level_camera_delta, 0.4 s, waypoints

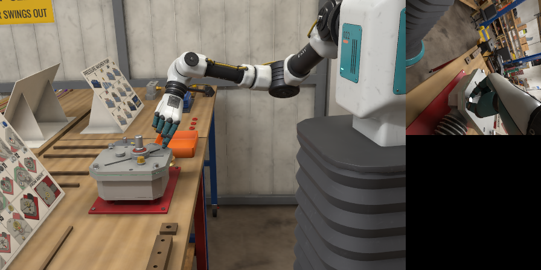R -130 423 1181, -38 92 -3, 7 -1 -100, 3, tips 16 35 125, 16 60 126, 7 45 63, -10 43 56, -22 41 51. Base. Camera 1442, -1 32 95, 100 4 0

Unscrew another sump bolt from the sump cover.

R500501500501558501510t499493499i499505499m500499504r500499506l500499504 B500500500
